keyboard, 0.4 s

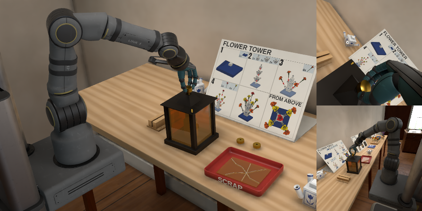R 46 578 1258, 0 100 1, 62 -1 78, 21, tips 13 21 105, 20 55 105, 5 54 106. Base. Camera 793, -4 45 89, 100 10 0

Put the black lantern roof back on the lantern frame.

> a1 z12 thumb 0 -18 3 index 1 12 2 middle 0 13 2
